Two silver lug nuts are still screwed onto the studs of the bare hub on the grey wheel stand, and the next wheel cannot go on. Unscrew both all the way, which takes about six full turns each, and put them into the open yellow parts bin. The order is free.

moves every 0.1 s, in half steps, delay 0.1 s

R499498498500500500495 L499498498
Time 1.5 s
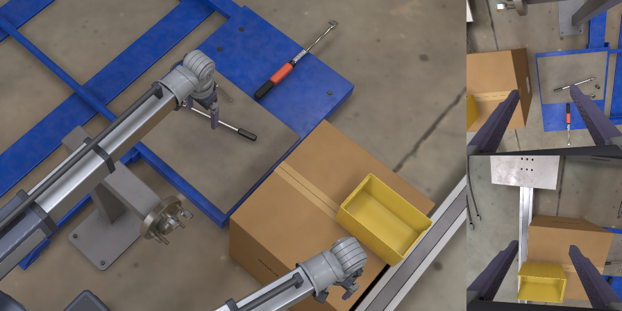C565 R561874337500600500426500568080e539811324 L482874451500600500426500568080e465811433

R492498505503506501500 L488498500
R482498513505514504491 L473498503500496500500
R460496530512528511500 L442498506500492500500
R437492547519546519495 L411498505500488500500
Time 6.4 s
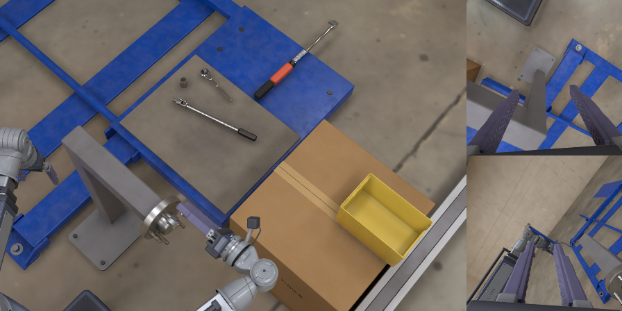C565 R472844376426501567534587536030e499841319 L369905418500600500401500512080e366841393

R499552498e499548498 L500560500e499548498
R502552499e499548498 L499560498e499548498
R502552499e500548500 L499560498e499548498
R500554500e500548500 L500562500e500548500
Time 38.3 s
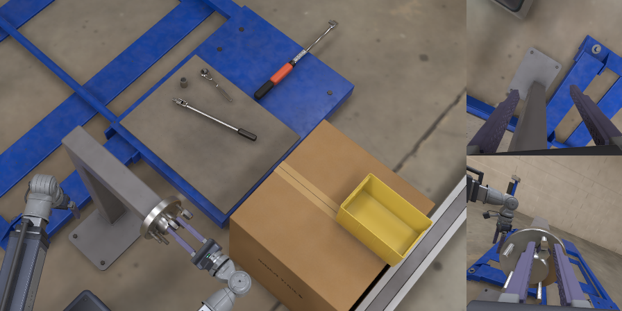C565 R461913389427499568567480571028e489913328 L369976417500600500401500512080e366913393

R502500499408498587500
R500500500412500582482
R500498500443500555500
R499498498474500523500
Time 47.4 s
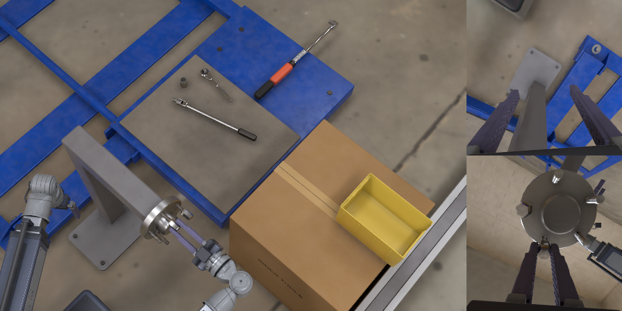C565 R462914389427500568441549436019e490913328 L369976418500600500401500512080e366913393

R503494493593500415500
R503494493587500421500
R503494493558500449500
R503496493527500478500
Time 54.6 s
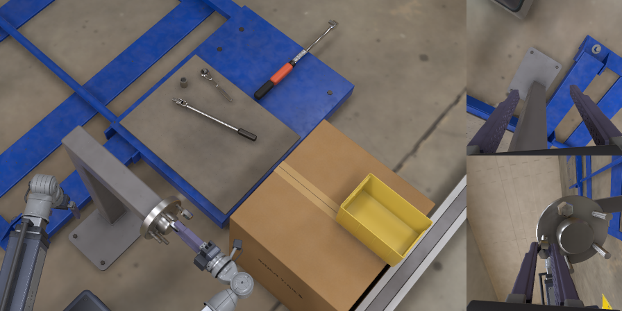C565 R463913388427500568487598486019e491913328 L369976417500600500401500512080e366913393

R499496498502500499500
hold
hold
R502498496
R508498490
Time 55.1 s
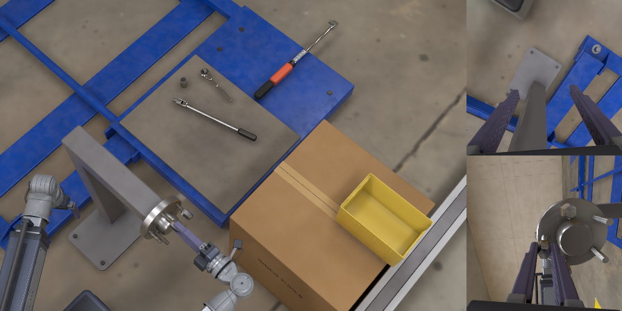C565 R463913388427500569488599488019e491913327 L369976417500600500401500512080e366913393

R521498477
R537498472498504501500
R570504491489526509500
R600508515478548518500
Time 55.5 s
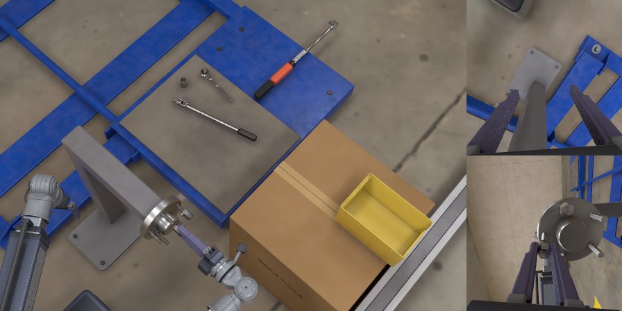C565 R467913384428500569488599488019e494913324 L369976417500600500401500512080e366913393

R619512531472566527500
R625516537474574533500
R629518532476574534500
R633518523480574536500
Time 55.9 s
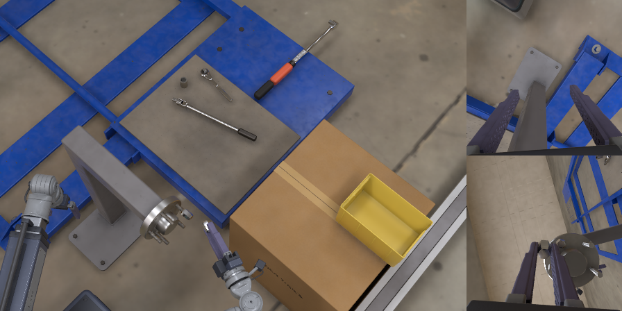C565 R488915389459503591466592481019e494913316 L369976417500600500401500512080e366913393

R637518515486570535500
R636516509491568534500
R636514506494564532500
R637514503499562532500
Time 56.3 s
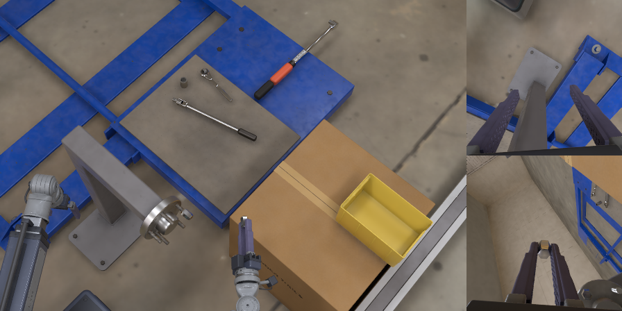C565 R515919392504509600439579495019e493913315 L369976417500600500401500512080e366913393

R635512504502558529500
R635510507505554530500
R634506510508548528500
R636504513512544526500
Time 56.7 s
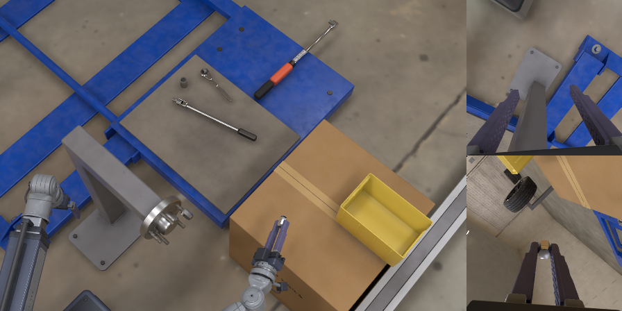C565 R542922393539513591427564522019e498913320 L369976417500600500401500512080e366913393

R637506518512538526500
R633510520512532526500
R621516518508524523500
R603518517506518520500
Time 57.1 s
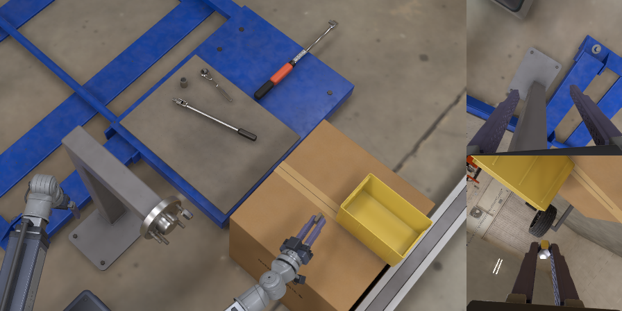C565 R569923396559516579425548546019e512913331 L369976417500600500401500512080e366913393

R573514515503512517500
R547510511502508511500
R521504503
R507500500
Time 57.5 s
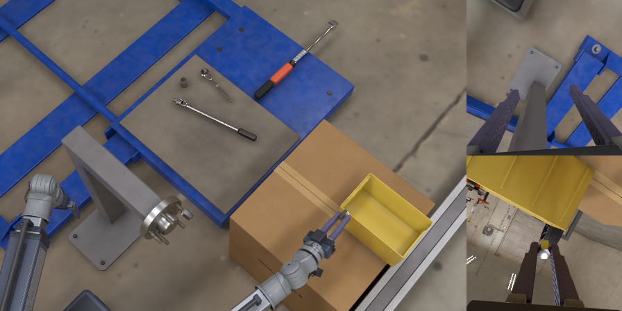C565 R585926399564521574425538554019e525913338 L369976417500600500401500512080e366913393

hold
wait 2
R500496500 L500496500
R500488500e500490500 L500488500e499490498
R500474500e500476500 L500474500e499476498
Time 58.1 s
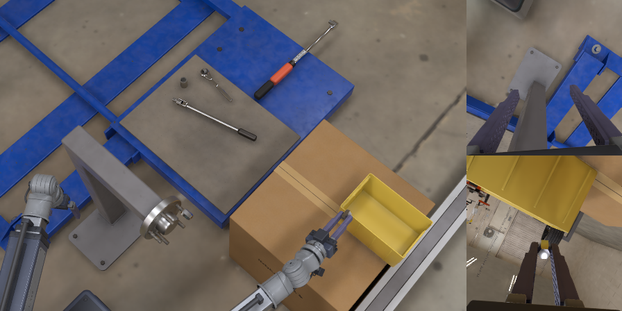C565 R585926399564521574425538555019e525913338 L369976417500600500401500512080e366913393

R500462500e500464500 L499462498e499464498
R500462500e500464500 L499462498e499464498
R500474500e500478500 L500476500e500478500
hold
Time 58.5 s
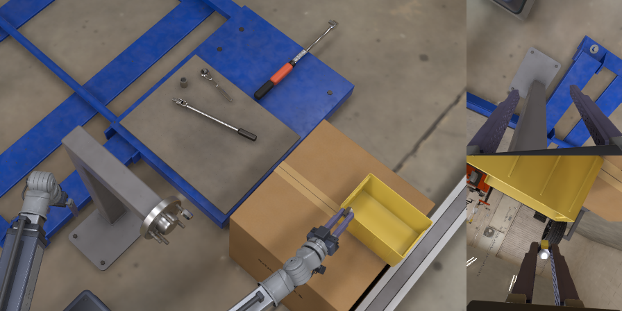C565 R586920399564521574425538555019e525907338 L369969417500600500401500512080e366907392

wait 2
R499498498
hold
R503500501501500502500
R513502501500502504500
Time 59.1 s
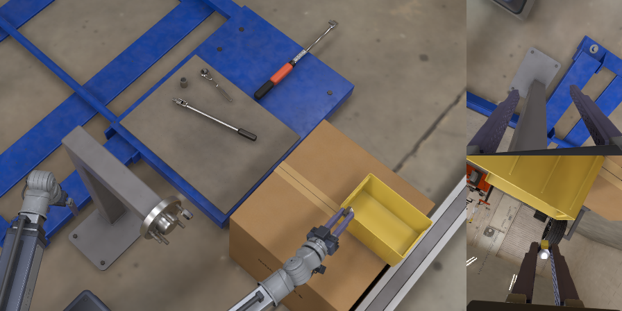C565 R585920399564521574425538555019e525906338 L369969417500600500401500512080e366906393

R529504505502506506500
R556508510501510509500
R579516516502514515500
R595526527502516522500
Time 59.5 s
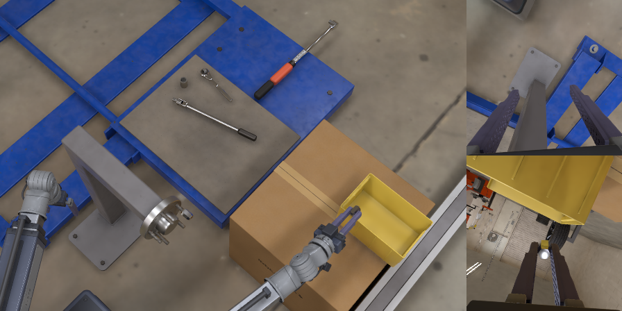C565 R593921401567524571426533559019e530906341 L369969417500600500401500512080e366906393

R597540538503518531500
R585560545499518543500
R567580545494518551500
R548598543484518557500
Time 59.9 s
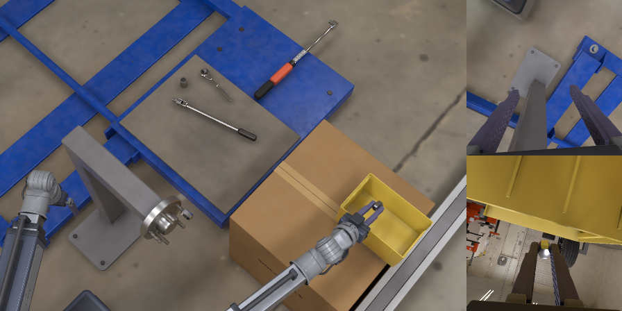C565 R611931409567539563428515567019e547906352 L369969417500600500401500512080e366906393

R532606532475516558500
R517602515466512550500
R506584501462508541500
R497560495465502527500
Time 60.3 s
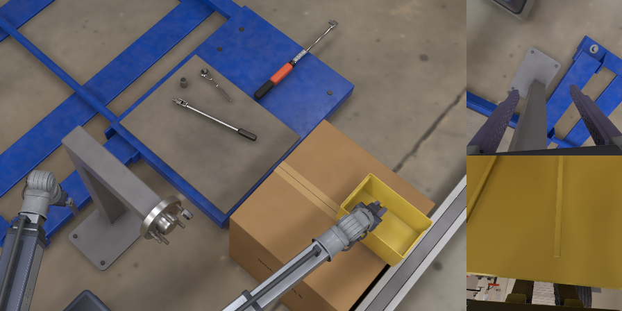C565 R617951414553571547432503573019e563906368 L369969418500600500401500512080e366906393

R494540494473498517500
R495520496482498509500
R496510498492498505500
hold
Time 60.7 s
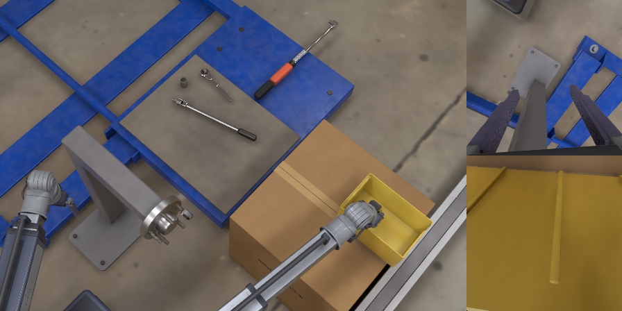C565 R617959413545583534431508572019e569906376 L369969418500600500401500512080e366906393

R499498498498500501500
hold
hold
R500496500500500500515
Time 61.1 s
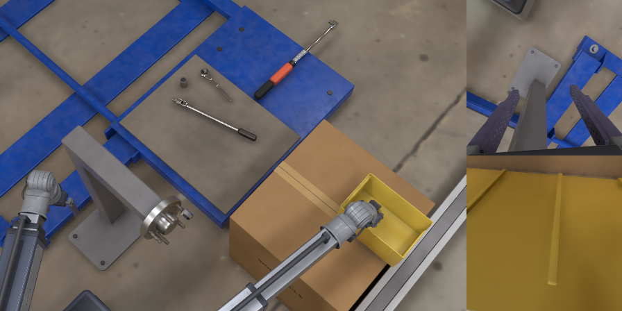C565 R616959413544584533431508572019e569906377 L369969418500600500401500512080e366906393

R500496500500500500511
hold
hold
hold
hold
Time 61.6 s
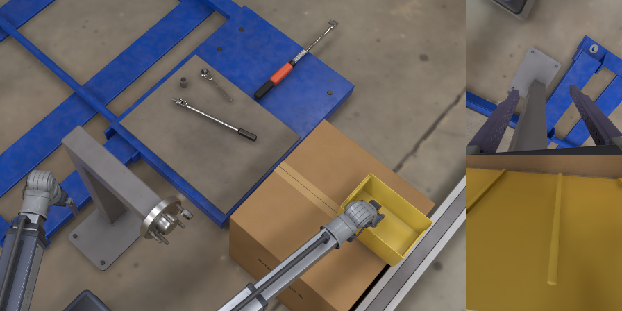C565 R616959413544584533431508572030e569906377 L369969418500600500401500512080e366906393

hold
R503492501502500496500
R507486503505500492500
R510468505513500483500
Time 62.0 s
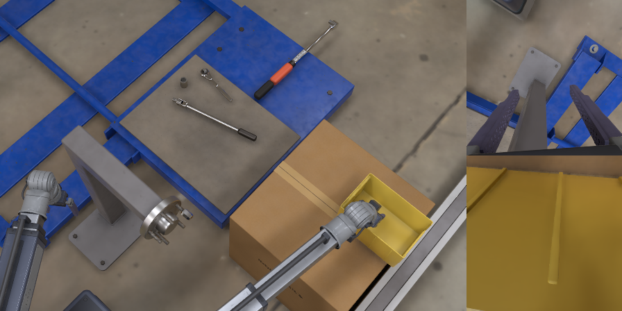C565 R617958413545583534431508572030e569906376 L369969418500600500401500512080e366906393

R511446507522502472500
R500416500536502460500
R481390493547502454500
R454380479556504462500
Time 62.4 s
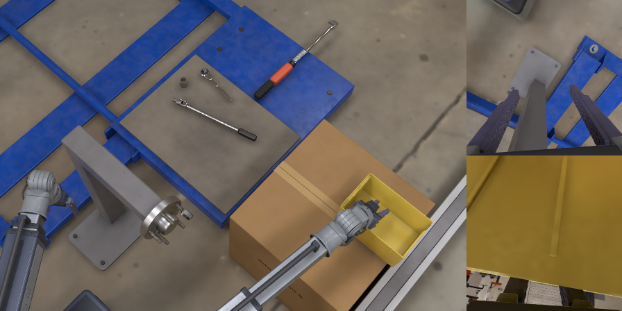C565 R618947414561564547434509574030e562906371 L369969418500600500401500512080e366906393

R428384472565506475500
R409404472575514502500
R398428477587518533500
R400456488591518558500
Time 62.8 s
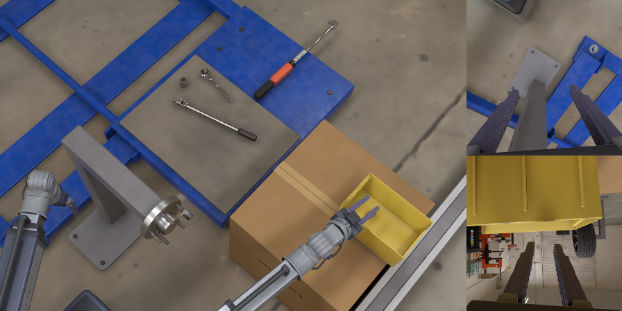C565 R603927409570532563440479577030e542906355 L369969417500600500401500512080e366906393

R409476491589516574500
R412488499586514583500
R413492501581512586500
R407494499577510591500
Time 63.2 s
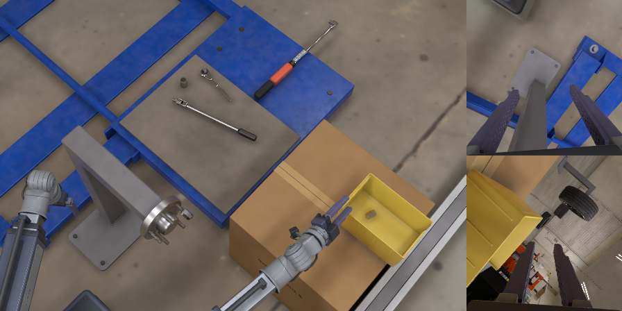C565 R584922408564525573477416549030e527906347 L369969417500600500401500512080e366906393

R405492496574508595500
R401492494571504597500
R400490492566502598500
R397490494560496599500
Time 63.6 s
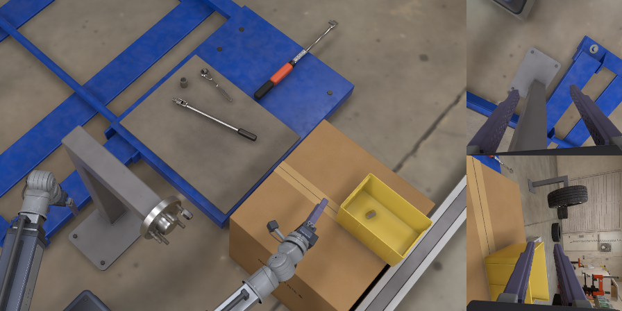C565 R565922407551524583540408502030e516906340 L369969417500600500401500512080e366906393

R395488498554490601500
R394488501545484597500
R391488503536478594500
R388488502526472590500
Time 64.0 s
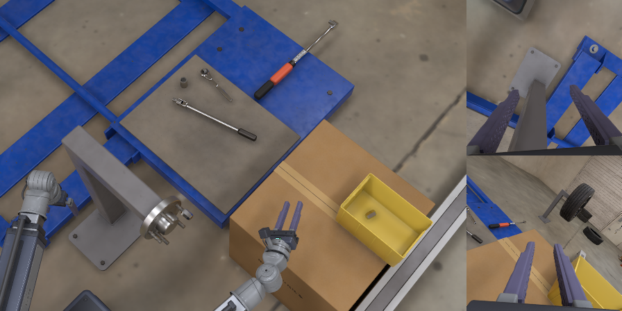C565 R544920406529521593589458481030e507906333 L369969417500600500401500512080e366906393

R388486500519468585500
R387482493514464581500
R385478487507458578500
R386478480500454575500
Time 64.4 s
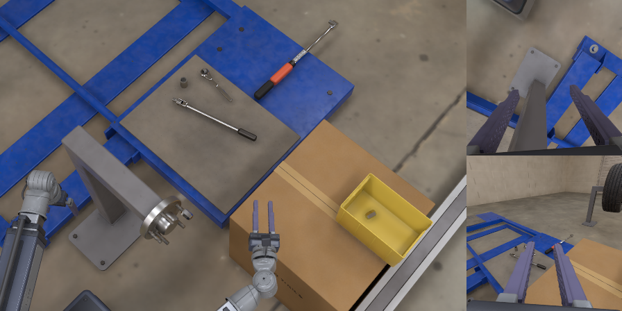C565 R522917406497516599599516501030e505906329 L369969417500600500401500512080e366906393

R383476472495450574500
R385474464489448569500
R387470456485444566500
R396470452481444559500
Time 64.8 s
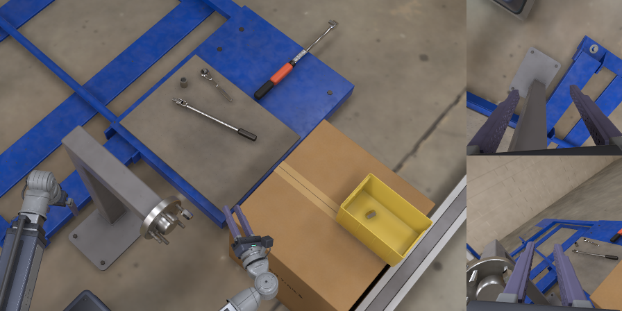C565 R498912400458508590573562528030e505906328 L369969417500600500401500512080e366906393

R409474453478448552500
R432480463480458536500
R454484472486472523500
R478492483493484511500
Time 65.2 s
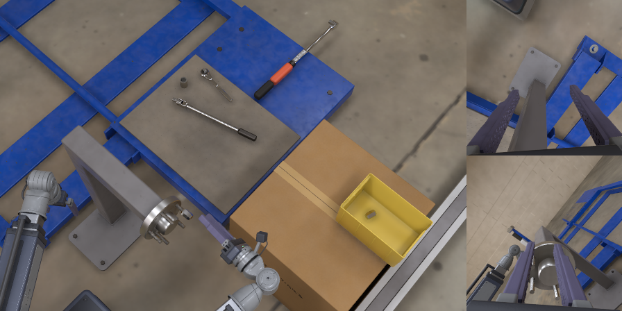C565 R482907391430501572539585536030e506906330 L369969417500600500401500512080e366906393

R491496494
hold
hold
hold
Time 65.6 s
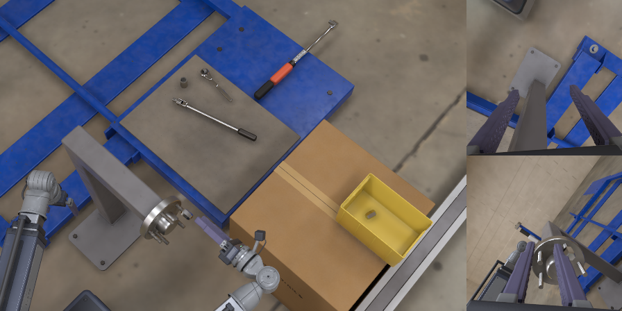C565 R480907390427500568534587536030e506906331 L369969417500600500401500512080e366906393

R500500500 L500500500
R500510500e500512500 L500510500e499512498
R500528500e500528500 L500528500e499528498
R502546499e500542500 L500544500e499542498
R502556499e500548500 L500556500e499548498
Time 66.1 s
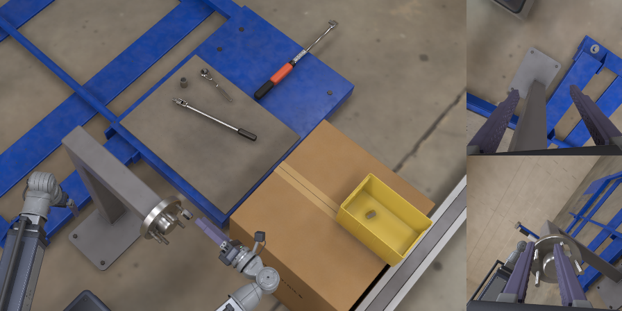C565 R480910390427500568534587536030e506909331 L369973418500600500401500512080e366909393

R500558500e500550500 L499558498e499550498
R500552500e500548500 L499556498e499548498
R500542500e500548500 L500548500e500548500
R500526500e500532500 L500530500e500532500
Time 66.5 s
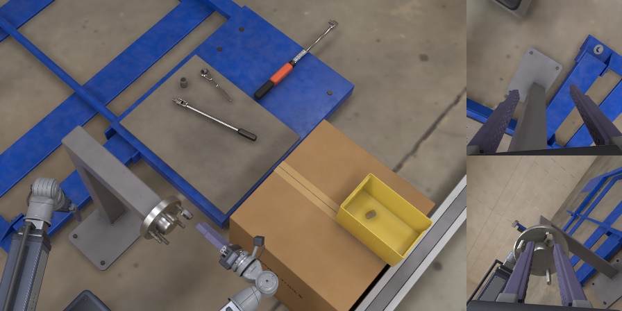C565 R480921390427501568535587536030e506919331 L368983417500600500401500512080e366919393

hold
hold
hold
hold
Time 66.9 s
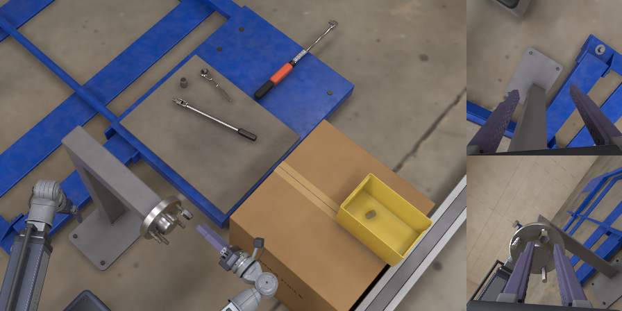C565 R480923390427500568534587536030e506923331 L368986417500600500401500512080e366923393

R500498500
R494498506
R485498514
R473498524
R464498532
R462498534
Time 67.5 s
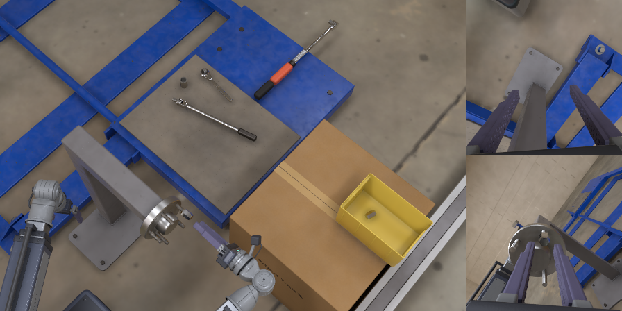C565 R477923393427500568534587536030e504923333 L368986417500600500401500512080e366923393

R468498528
R478498518
R489498509
R495500503
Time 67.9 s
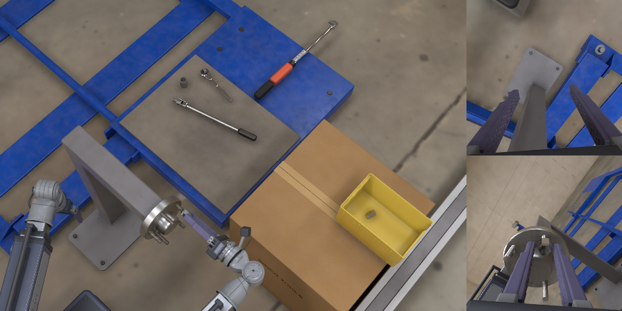C565 R471923399427500568534587537030e499923338 L368986417500600500401500512080e366923393

hold
R500498500
R500498500500500500480
hold
hold
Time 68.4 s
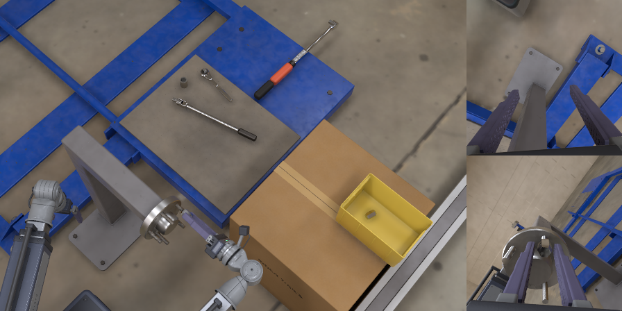C565 R470923399427500568534587536030e498923338 L368986417500600500401500512080e366923393

hold
hold
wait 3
R500498500535500469500
R500498500568498436500
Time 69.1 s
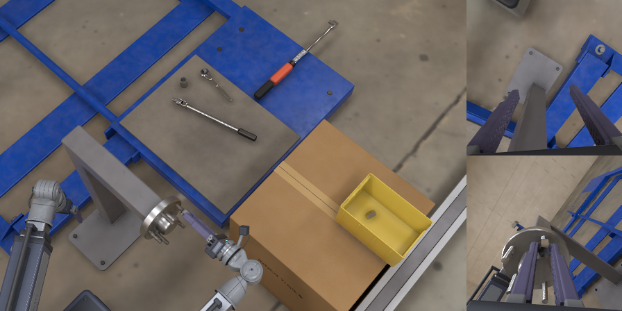C565 R470923399427500569534587536019e498923338 L368986417500600500401500512080e366923393

R500498500590498417500
R500498500593500415500
R500498500592500413500
R500498500590500414500 L500498500
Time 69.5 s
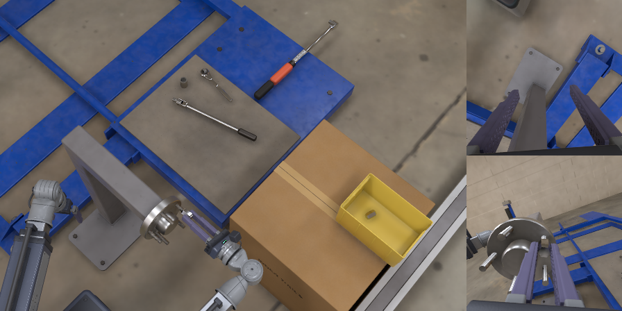C565 R470923399427500568565532569019e498923339 L368986417500600500401500512080e366923393

R500498500591500416500
R498498501592500413500
R499498498592500413500
R499498498590500414500
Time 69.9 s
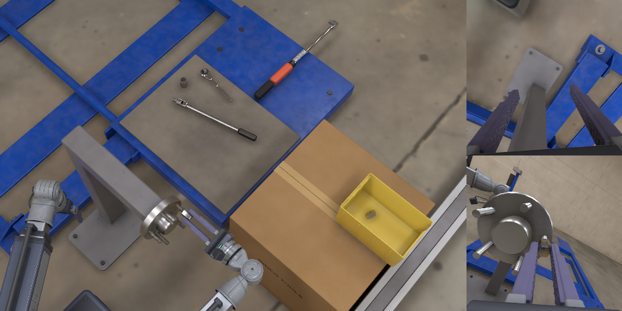C565 R470923399427500568559449563019e498923339 L368986417500600500401500512080e366923393

R499498498590500414500
R497498499590500414500
R497500499592500413500
R497500499592500413500
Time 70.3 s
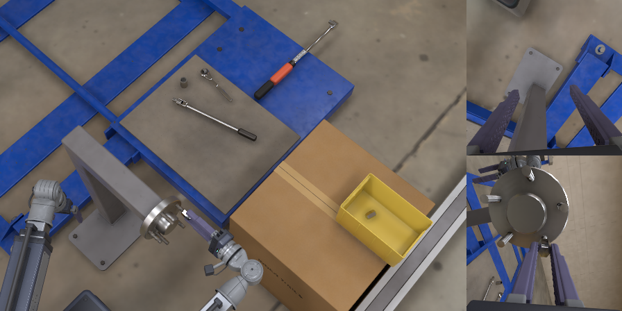C565 R470923399427500569513402514019e498923338 L368986417500600500401500512080e366923393

R499500498592500413500
R500500500590500414500
R500500500590500414500
R500500500592500413500
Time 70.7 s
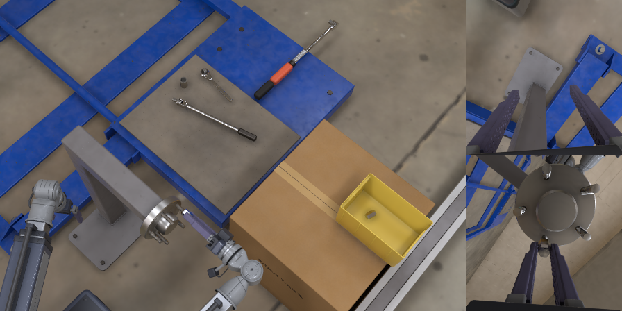C565 R470923399427500569457422455019e498923338 L368986417500600500401500512080e366923393

R500500500590500414500
R500500500590500414500
R500500500590500414500
R500500500592500413500
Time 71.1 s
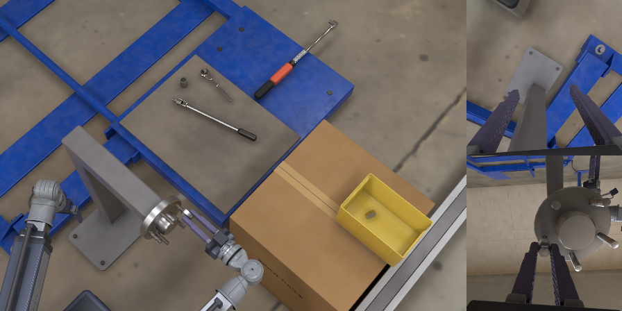C565 R470923399427500568432496427019e498923339 L368986417500600500401500512080e366923393

R500500500590502414500
R500500500592502413500
R500498500592500413500
R500498500586500419515
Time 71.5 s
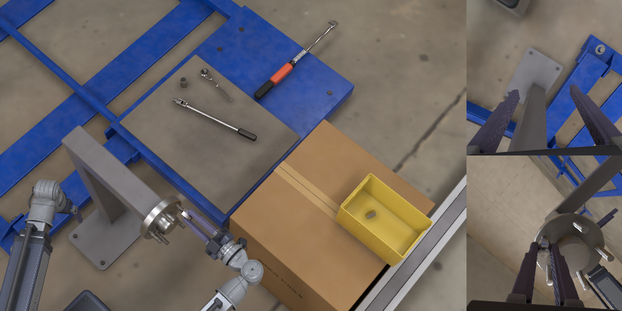C565 R470923399427500568453573450019e498923338 L368986417500600500401500512080e366923393

R501498502557500448509
R501498502527502476500
hold
hold
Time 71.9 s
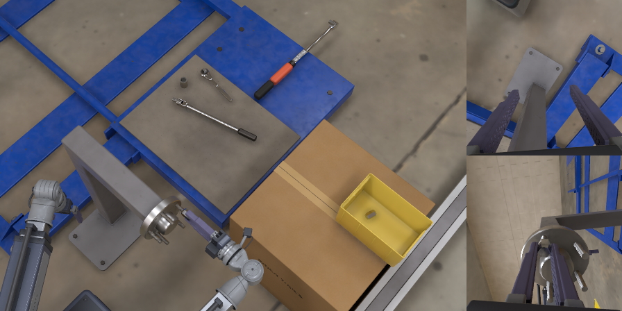C565 R470923399427500568487598487022e498923339 L368986417500600500401500512080e366923393

hold
hold
hold
R499500498465500531500
R502500499432500564500
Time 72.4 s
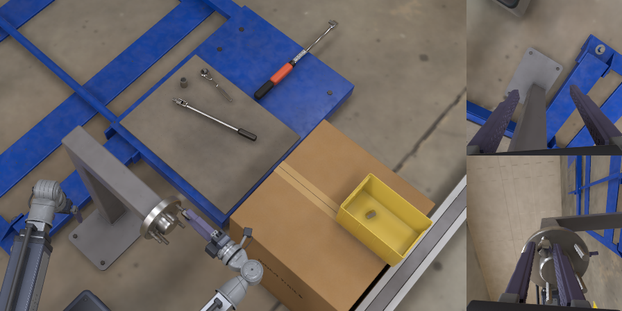C565 R470923399427500569487598486028e498923338 L368986417500600500401500512080e366923393

R502498499413500583500
R500498500411500584500
R499500498411500584500
R499500498410500586500
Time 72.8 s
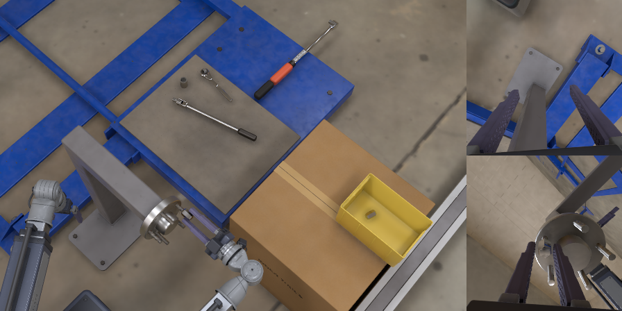C565 R470923399427500569442554439028e498923338 L368986417500600500401500512080e366923393

R500500500411500584500
R500500500411500584500
R500500500410500586500
R500500500410500586500
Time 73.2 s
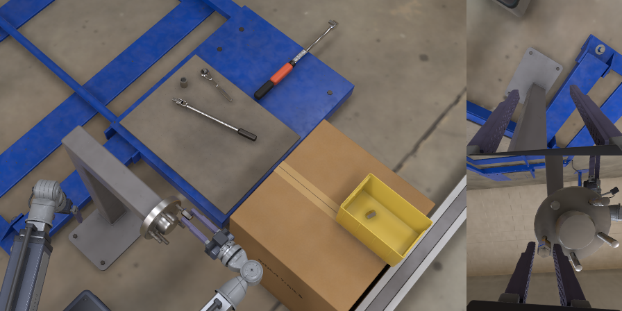C565 R470923399428500569434473430028e498923338 L368986417500600500401500512080e366923393

R500500500410500586500
R500498500411500584500
R500498500411500584500
R500498500410500586500
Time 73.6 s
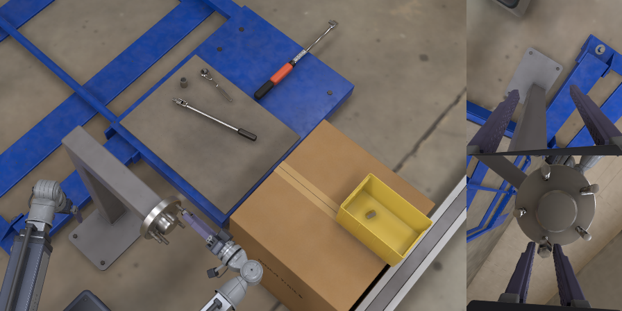C565 R470923399427500569470410469028e498923338 L368986417500600500401500512080e366923393

R500498500411498584500
R502498499411500584500
R502498499411500584500
R499498498410500586500
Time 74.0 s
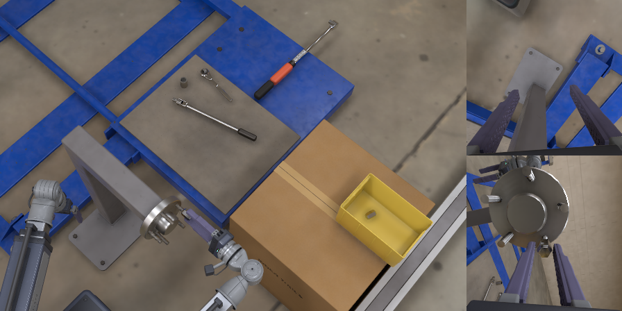C565 R470923399427500569527408529028e498923339 L368986417500600500401500512080e366923393

R500498500411500584500
R500498500411500584500
R500498500411500584500
R500498500410500586500
